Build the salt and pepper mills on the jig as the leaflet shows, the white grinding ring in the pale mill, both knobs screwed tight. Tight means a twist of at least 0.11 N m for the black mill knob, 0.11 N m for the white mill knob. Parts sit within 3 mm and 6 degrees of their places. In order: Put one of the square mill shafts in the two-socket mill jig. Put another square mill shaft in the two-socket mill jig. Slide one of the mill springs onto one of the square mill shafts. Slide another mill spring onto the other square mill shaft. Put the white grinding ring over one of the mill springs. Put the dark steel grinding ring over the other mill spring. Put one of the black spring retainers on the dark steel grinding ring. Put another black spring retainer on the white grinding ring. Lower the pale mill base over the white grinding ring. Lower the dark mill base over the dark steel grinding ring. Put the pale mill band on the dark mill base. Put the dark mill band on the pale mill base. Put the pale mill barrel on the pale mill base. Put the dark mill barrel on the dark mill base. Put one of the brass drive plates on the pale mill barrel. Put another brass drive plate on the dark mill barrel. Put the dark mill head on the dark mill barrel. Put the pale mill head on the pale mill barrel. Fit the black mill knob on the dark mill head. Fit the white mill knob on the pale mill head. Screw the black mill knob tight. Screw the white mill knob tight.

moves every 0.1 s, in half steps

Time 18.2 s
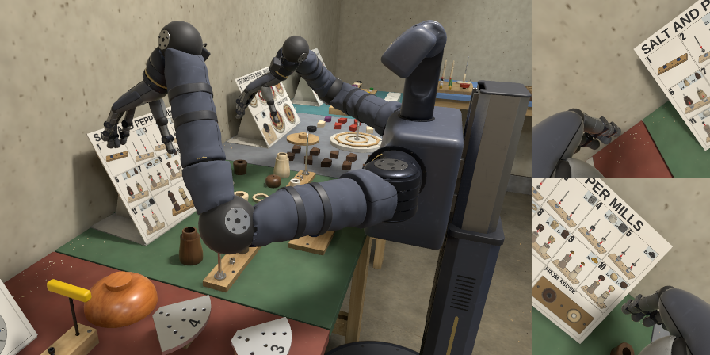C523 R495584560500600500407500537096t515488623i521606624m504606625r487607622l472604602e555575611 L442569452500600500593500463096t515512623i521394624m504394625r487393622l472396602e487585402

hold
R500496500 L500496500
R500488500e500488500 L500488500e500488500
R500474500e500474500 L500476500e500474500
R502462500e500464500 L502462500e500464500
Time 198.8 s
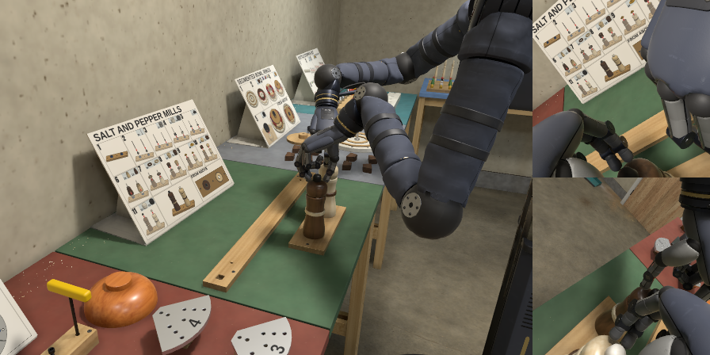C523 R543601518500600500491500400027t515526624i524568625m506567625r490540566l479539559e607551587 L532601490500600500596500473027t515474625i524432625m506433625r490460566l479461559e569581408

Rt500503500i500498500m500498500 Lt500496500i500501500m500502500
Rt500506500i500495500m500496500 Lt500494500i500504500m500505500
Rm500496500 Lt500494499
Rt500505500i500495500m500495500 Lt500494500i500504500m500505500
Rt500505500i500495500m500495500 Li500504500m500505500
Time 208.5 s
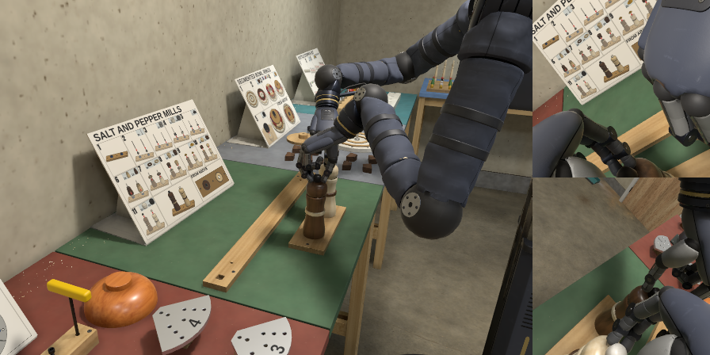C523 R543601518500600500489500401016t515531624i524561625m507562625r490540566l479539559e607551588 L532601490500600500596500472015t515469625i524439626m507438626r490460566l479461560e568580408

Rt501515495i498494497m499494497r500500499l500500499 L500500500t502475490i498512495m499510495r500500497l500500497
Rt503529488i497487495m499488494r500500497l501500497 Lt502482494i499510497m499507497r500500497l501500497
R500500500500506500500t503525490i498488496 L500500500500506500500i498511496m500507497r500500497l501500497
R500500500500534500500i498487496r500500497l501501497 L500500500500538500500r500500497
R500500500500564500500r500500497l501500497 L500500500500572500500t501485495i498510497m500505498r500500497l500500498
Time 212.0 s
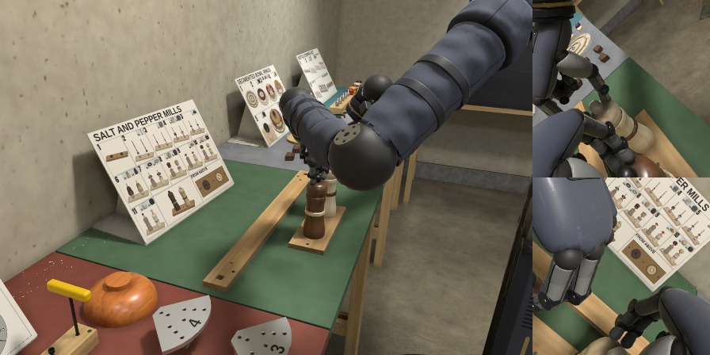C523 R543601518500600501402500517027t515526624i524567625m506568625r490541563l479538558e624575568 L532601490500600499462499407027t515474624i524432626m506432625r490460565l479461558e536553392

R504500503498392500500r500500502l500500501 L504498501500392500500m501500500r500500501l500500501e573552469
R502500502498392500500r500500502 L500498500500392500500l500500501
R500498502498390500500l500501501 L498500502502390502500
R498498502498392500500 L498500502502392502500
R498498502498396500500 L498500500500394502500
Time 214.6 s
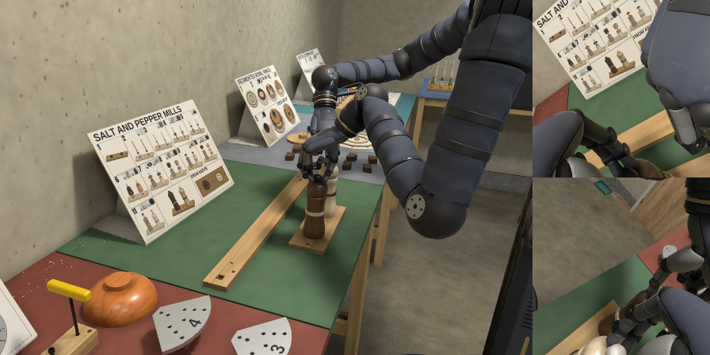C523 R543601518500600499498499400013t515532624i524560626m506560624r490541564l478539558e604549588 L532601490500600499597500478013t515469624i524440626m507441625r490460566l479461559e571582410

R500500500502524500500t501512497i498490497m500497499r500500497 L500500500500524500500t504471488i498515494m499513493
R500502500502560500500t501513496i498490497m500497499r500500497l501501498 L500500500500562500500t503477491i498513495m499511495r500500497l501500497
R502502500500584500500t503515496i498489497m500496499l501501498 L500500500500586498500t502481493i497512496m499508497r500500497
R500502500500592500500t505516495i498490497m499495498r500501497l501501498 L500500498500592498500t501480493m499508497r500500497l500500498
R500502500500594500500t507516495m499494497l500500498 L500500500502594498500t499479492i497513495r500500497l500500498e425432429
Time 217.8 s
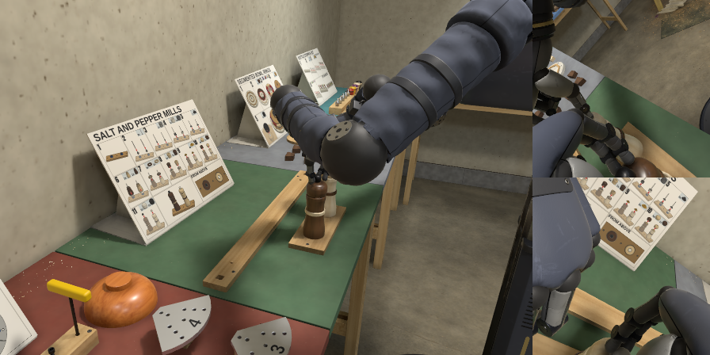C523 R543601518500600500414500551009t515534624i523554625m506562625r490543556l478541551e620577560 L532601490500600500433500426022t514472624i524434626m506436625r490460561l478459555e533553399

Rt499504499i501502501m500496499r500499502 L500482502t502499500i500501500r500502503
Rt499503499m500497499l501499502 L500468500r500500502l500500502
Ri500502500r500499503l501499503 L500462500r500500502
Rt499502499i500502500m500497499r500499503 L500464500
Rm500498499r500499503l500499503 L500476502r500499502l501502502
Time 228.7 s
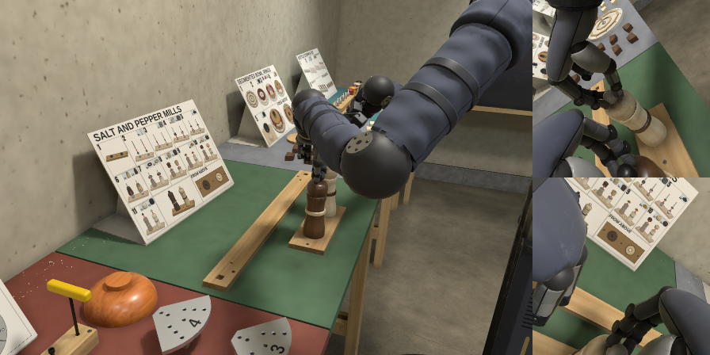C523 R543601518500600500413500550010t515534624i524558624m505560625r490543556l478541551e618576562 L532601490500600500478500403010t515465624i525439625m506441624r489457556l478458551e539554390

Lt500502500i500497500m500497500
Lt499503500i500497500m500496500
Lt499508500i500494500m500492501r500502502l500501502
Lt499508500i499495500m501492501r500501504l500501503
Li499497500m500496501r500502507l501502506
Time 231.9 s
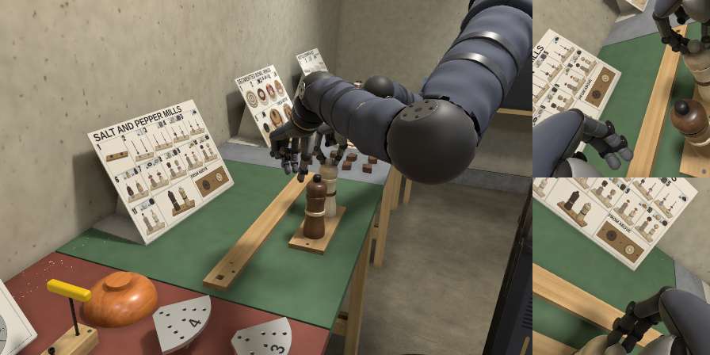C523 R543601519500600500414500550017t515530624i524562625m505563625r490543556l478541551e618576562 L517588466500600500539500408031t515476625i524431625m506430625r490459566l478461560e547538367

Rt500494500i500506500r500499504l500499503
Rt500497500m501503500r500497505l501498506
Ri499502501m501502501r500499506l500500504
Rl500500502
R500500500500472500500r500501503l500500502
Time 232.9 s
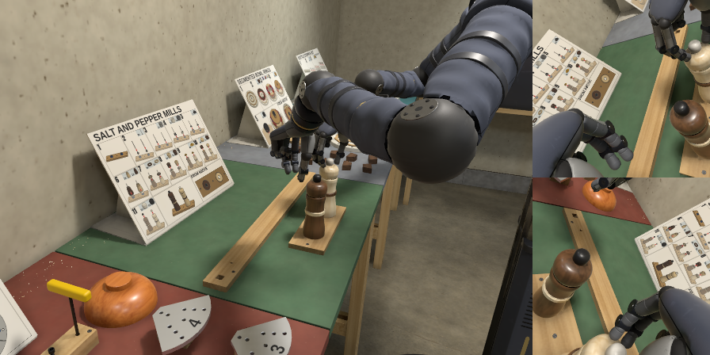C523 R543601519501600501409501458028t515526624i523568626m506568626r490540566l478540559e620561585 L518588467500600500539500408031t515476625i524431625m506430625r490459566l478461560e547538367

R500498498496396499500l501499501
R500498500496402499500e454428540
R498498502498416502500
R497496504498450502500
hold
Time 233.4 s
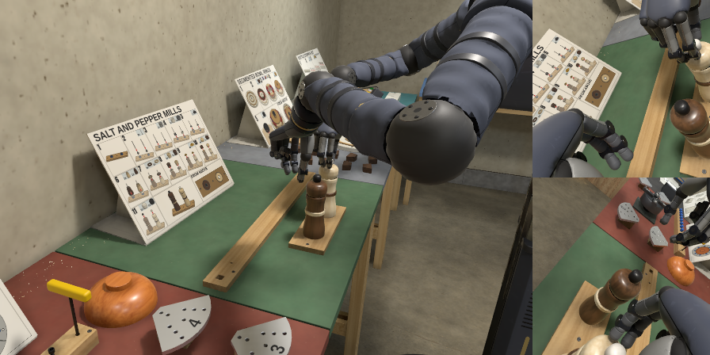C523 R543601518499600501456500410028t515526624i523568626m506568626r490540566l479539560e611546593 L517588466500600500539500408031t515476625i524431625m506430625r490459566l478461560e547538367

hold
hold
hold
Ri500498500m500499500
Rt500508501i500494500m500495500
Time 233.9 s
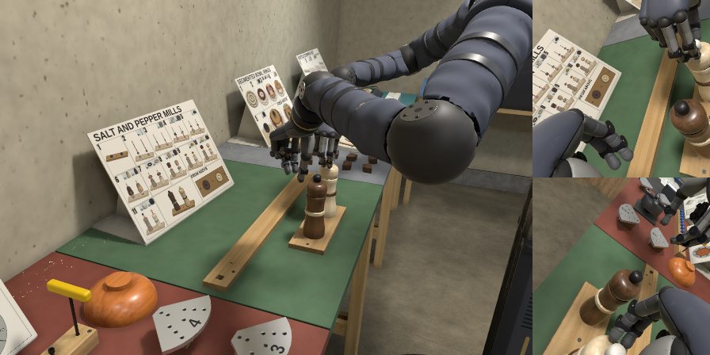C523 R543601518500600500457500410026t515526624i523567626m506567626r490540566l479539560e611546593 L517588466500600500539500408031t515476625i524431625m506430625r490459566l478461560e547538367

Rt500509501m500495500
Rt500505500i500494500m500494500
Rt500504500i500495500m500494500
Rt501513496i499494498m500495498r500500499l500501499
Rt502525490i498490495m500492495r500500497l500500497
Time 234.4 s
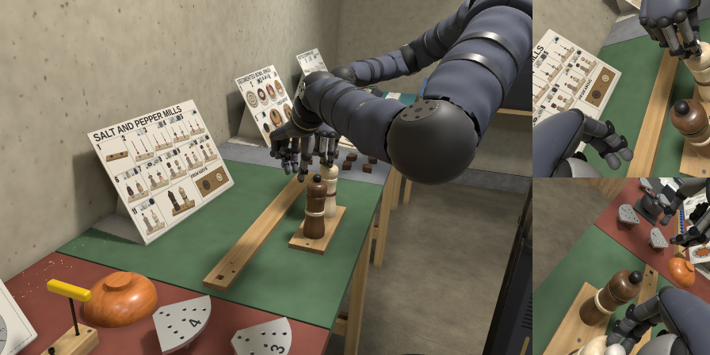C523 R543601518500600500457500410012t515534625i524561626m506560625r490540565l479539559e611546593 L517588466500600500539500408031t515476625i524431625m506430625r490459566l478461560e547538367

R500502500500516500500i498489496l501500497
R500500500500542500500t502517493i499490496m500495497r500500497l501500497
R502500500500558500500t504520492i498487496m499492497r500500497l501501497
R500500500500562500500t505521491i498487495m499491496r500500497
R500500500500564500500t507523491m499490496r500500497l500500498
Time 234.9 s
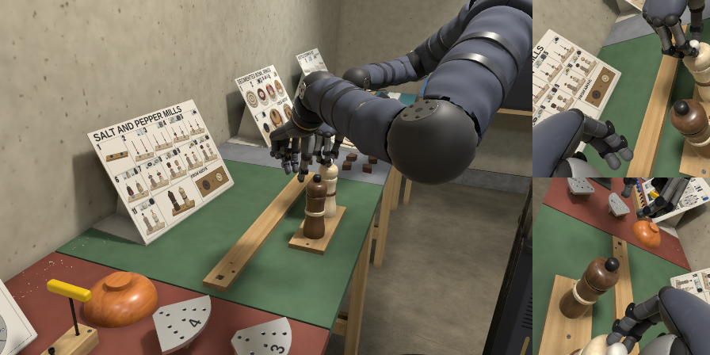C523 R543601519500600500423500436010t510536623i524560625m506561624r490540560l479540555e616550593 L518588466500600500539500408031t515476625i524431625m506430625r490459566l478461560e547538367

R498500500500564500500t509523491r500500497l500500498
R498500500502564500500
R500500500502564500500t512521491r500501498l500501498
R500500500500564500500t514520493i497490497m500492497
R500500500500564500500t516518493i497491497e495542451
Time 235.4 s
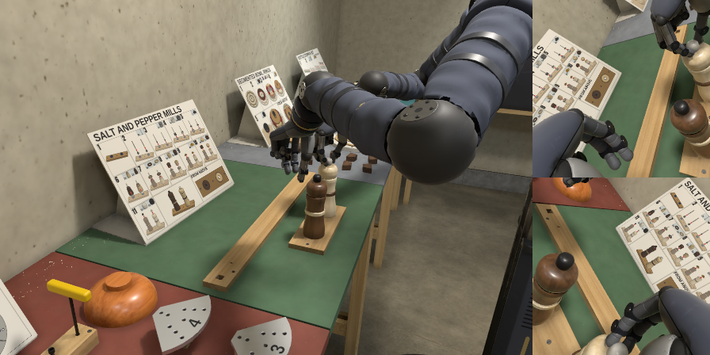C523 R543601518500600499401499490008t509537623i525558624m506561625r491541557l479541552e621563583 L518588466500600500539500408031t515476625i524431625m506430625r490459566l478461560e547538367

R498500500502564498500t517518493r499501499l500501499
R498502500502564498500t514517494i497494498m499492497
R498502502502564500500t514516495r499501499
R500502502502564500500t513515495i497495498m500492497r500502499
R500502502500548498500
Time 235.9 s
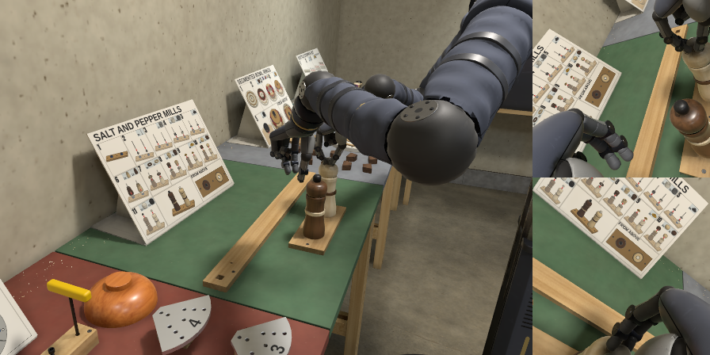C523 R543601518499600500409499542006t520538623i523555624m505563625r490542556l478542551e618573567 L517588466500600500539500408031t515476625i524431625m506430625r490459566l478461560e547538367

R500502500500522498500t501513495m500489496
Rt493507497m500494498
Rt493500500i501500500m500501501
Rt494498501i501500501m500503502
Rt496497501
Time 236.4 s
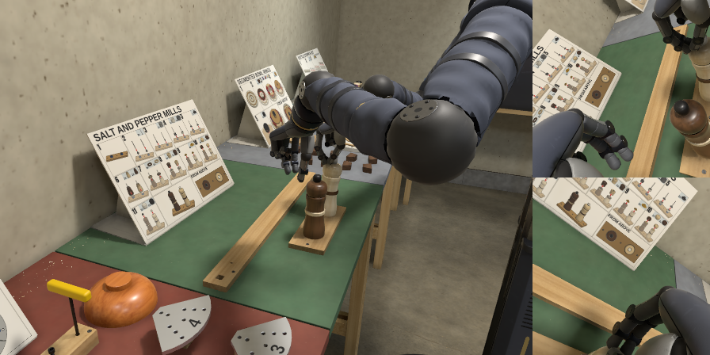C523 R543601518500600500414500551000t518544621i523557625m506556623r490543556l478542551e617575564 L517588466500600500539500408031t515476625i524431625m506430625r490459566l478461560e547538367

Rt497496501m500502501r500499501l500500501
hold
Rt498493502i500503500m500503501r500500503l501498502
Rt498489503i501506501m500506502r500499504l501498505
Rt498486503i501508501m500507502r500498508l501498506
Rt498486503l500499505
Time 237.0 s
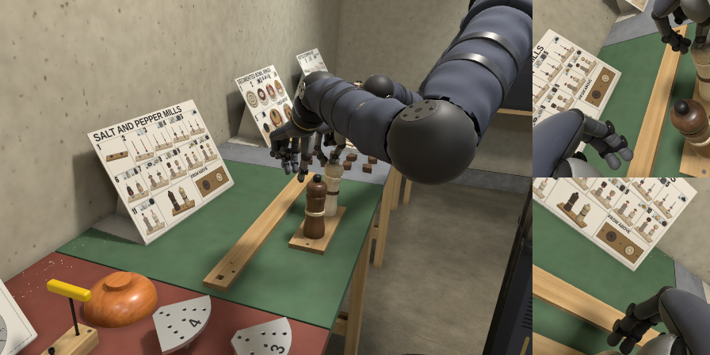C523 R543601518500600500414500551007t516540622i524561625m506561625r490542560l479539555e616575564 L517588466500600500539500408031t515476625i524431625m506430625r490459566l478461560e547538367

Rt499487502r500499505l500500504
Rt499488502r500500502l500500502
Rt499489502
R502502502
R502488502t499493501e493494507
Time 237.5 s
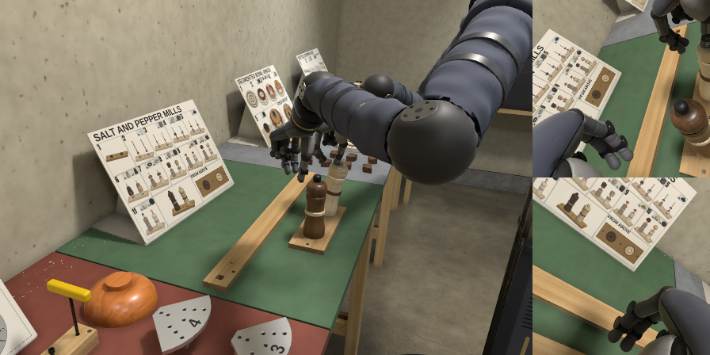C523 R543600518500600500414500551024t515526625i524565626m506565626r490540566l479539560e616575564 L518588466500600500539500408031t515476625i524431625m506430625r490459566l478461560e547538367

R502472500m500500499
R500462500t500503500
R500466500t501506499
R500480500
hold
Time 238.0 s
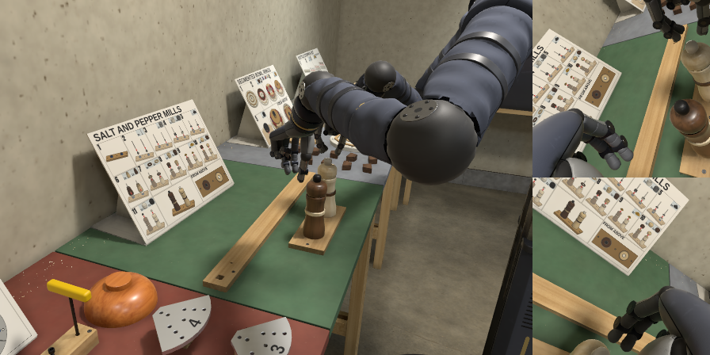C523 R543593518500600500414500551023t515527625i524565626m506565625r490540566l479539560e613573564 L517588466500600500539500408031t515476625i524431625m506430625r490459566l478461560e547538367

hold
Rt500501500
Rt500498500i500502500m500503500
Rt500496500i500505500m500505500
Ri500504500
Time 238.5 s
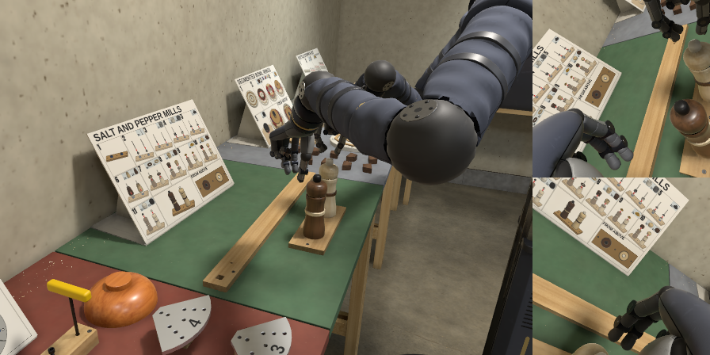C523 R543593518500600500414500551026t515526624i524567626m506567625r490540566l479539560e613573564 L517588466500600500539500408031t515476625i524431625m506430625r490459566l478461560e547538367

hold
hold
R500508500
R500518500
R502526500
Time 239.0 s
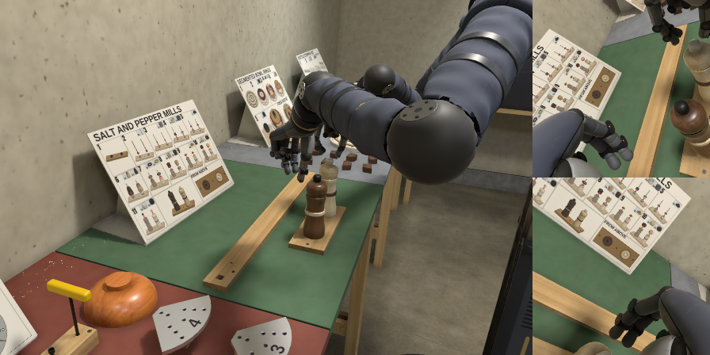C523 R543595518500600500414500551030t515524624i524569626m506569625r490540566l479539560e614574564 L517588466500600500539500408031t515476625i524431625m506430625r490459566l478461560e547538367

R502528500
R500526502
R500524500
R502518500
hold
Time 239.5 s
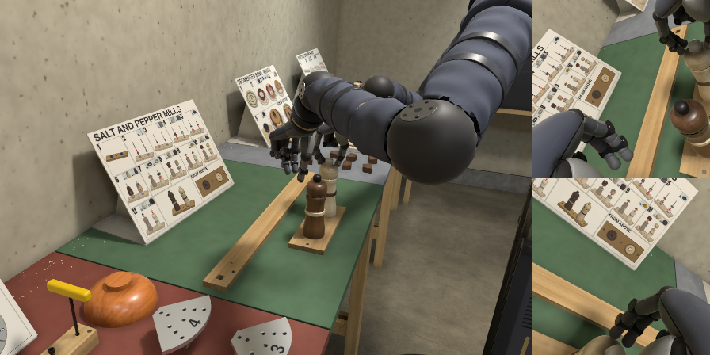C523 R543601518500600500414500551030t515524624i524569626m506569625r490540566l479539560e617575564 L517588466500600500539500408031t515476625i524431625m506430625r490459566l478461560e547538367

R500500500
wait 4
R500498500
hold
hold
Rt500501500i500499500m500499500
Rt500504500i499497500r500500499
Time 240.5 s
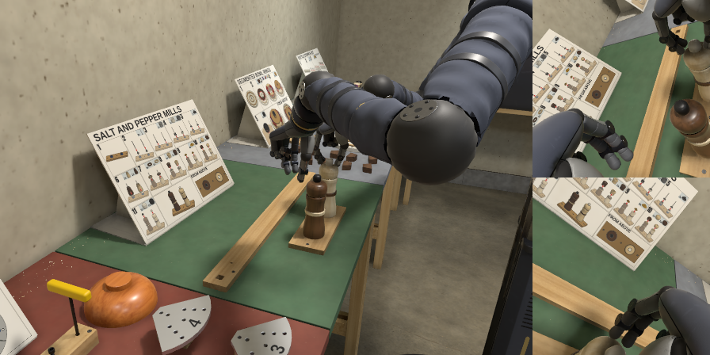C523 R543601518500600500414500551030t515525624i524569626m506569625r490540566l479539560e617575564 L517588466500600500539500408031t515476625i524431625m506430625r490459566l478461560e547538367

R500500500500498500500t500501500i500499500m501500500r499500500
R500500500500474500500m500499500r499500500e504484531
R500500500500440500500r500500501
R500500502500418500500r501500500
R502500502500412500500
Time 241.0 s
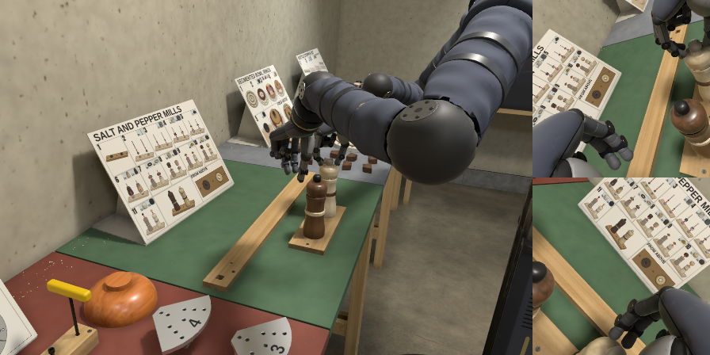C523 R543601518500600501401500515027t515526624i524568626m506568625r490540566l479539560e619569575 L517588466500600500539500408031t515476625i524431625m506430625r490459566l478461560e547538367

R502500500498412500500e508436578
R500498500498412500500
R498498500498412500500
R500498500498414500500
R500498502498440502500
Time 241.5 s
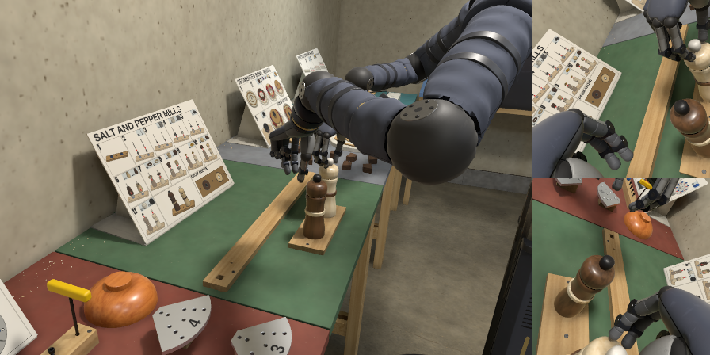C523 R543601518500600501421501439027t515526624i524568626m506568625r491540566l479539560e616552591 L517588466500600500539500408031t515476625i524431625m506430625r490459566l478461560e547538367

R497498504498474502500
hold
hold
hold
R500500500
hold
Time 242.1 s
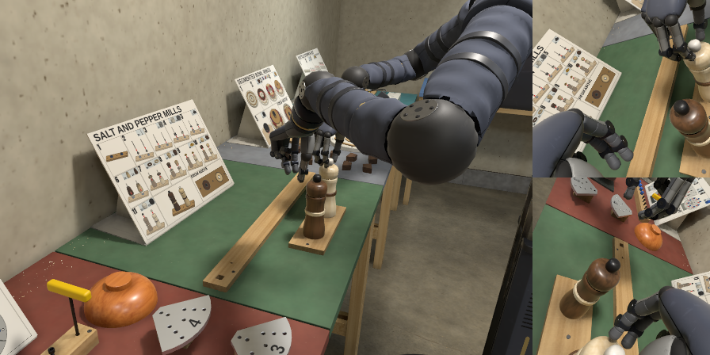C523 R543601518500600500429500430027t515526624i524568626m506568625r491540566l479539560e615549593 L517588466500600500539500408031t515476625i524431625m506430625r490459566l478461560e547538367

R502502500
hold
R502500498
hold
hold
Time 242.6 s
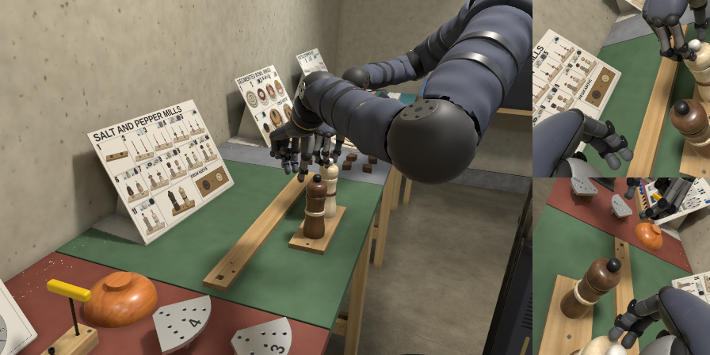C523 R543601518500600500429500430027t515526624i524568626m506568625r491540566l479539560e615550593 L517588466500600500539500408031t515476625i524431625m506430625r490459566l478461560e547538367

Rt500505500i500494500m500495500
Rm500491500
R500500500i500494499m500496500
Rt500504500i500495500m500496500
Rt500504500
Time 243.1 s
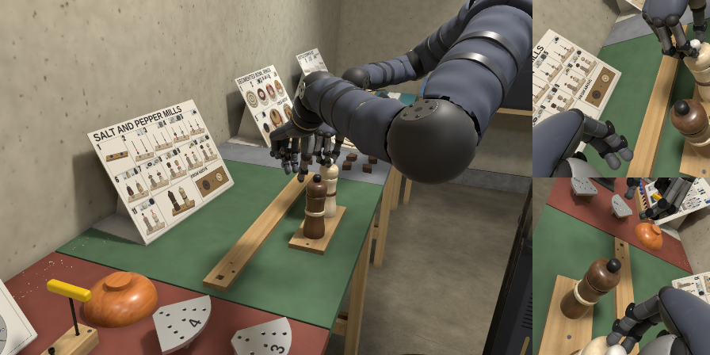C523 R543601518500600500429500430015t515531625i524560626m506561625r491540566l479539560e615550593 L517588466500600500539500408031t515476625i524431625m506430625r490459566l478461560e547538367

Rt500502500i499499500m500499500
Rt502517494i498493497m500493497r499500498l500500498
Rt503530487i497486494m500487494r500500497l501500497
R500500500500508500500t503528488m500488494r500500497
R500500500500534500500t503526489i498485494r500500497l501501497
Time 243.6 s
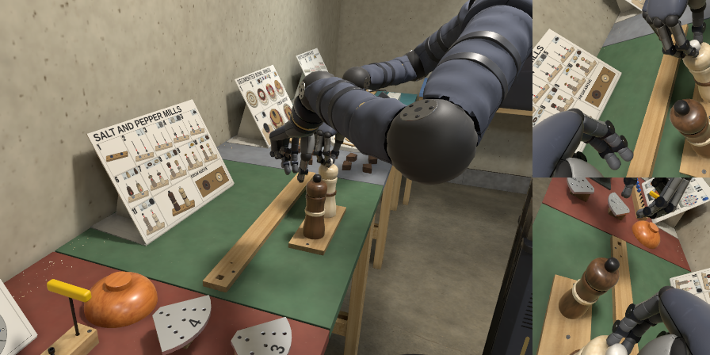C523 R543601518499600500427500432010t515534624i524560625m507559624r490540563l479539557e616550593 L517588466500600500539500408031t515476625i524431625m506430625r490459566l478461560e547538367

R500500500500558500500t503524491i498486495r500500497
R500500500500568500500t504522491i497488495m499489495r500500497l500500498
R500500500500570500500t506520492i497490496m499490496r500500497l500500498
R500500500500570500500t509518494i498492497m499491497l500500498e502548454
R500500500502572500500t511518494i499494498r500501497l500501498
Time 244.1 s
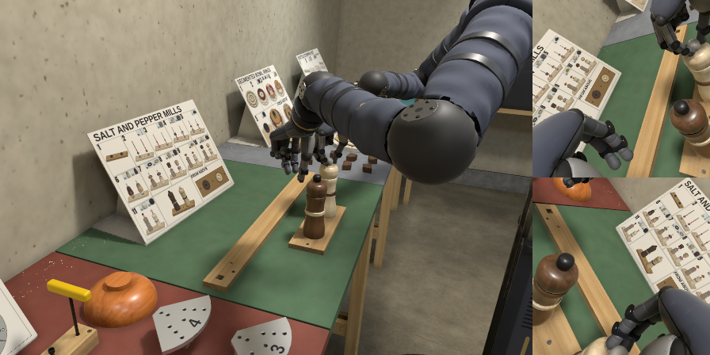C523 R543601518500600499401500484011t509533623i524556624m507561625r490540559l479540553e620562584 L518588466500600500539500408031t515476625i524431625m506430625r490459566l478461560e547538367

R500500500502572500500l500501498
R500502500500570498500t509517495i499497499m498490496
R500502502500570498500t509516495m498489495r499501499l500501499
R500502502502562498500t510516495m499490496e480530439
R500502500502536500500t510516495r499501499
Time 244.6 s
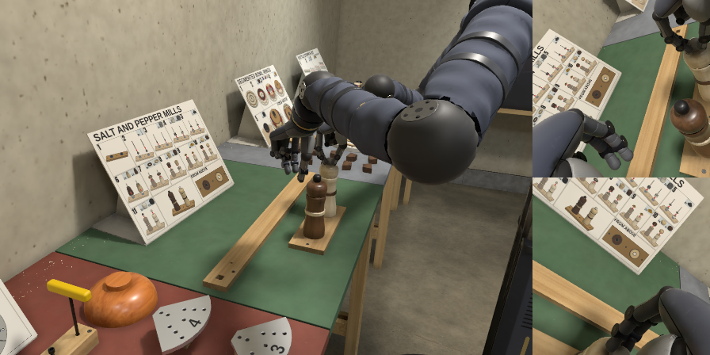C523 R543601518500600500411500546008t516535624i523554624m506562625r490541557l478541551e617573566 L517588466500600500539500408031t515476625i524431625m506430625r490459566l478461560e547538367

Rt504515495m499487495r500502499
hold
R502502502500500498500t497509497i499497499
Rt496508497
R502502500t495507497m501491496 L500500500
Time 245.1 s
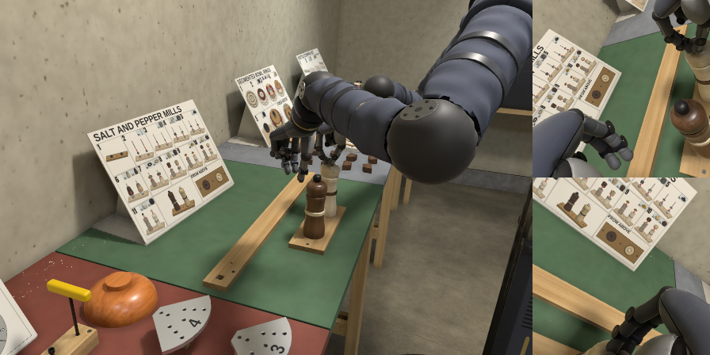C523 R543601518500600500414500551002t521539623i522552623m505559625r490543556l478541551e616574565 L517588466500600500539500408031t515476625i524431625m506430625r490459566l478461560e547538367

Rt495507498i500499500m501492497
Rt495507498
Rt494507498m500493497
Rt494505498i500501500
Rt493503499m500494498
Rt495502499m500496498
Rt499501500m500499500
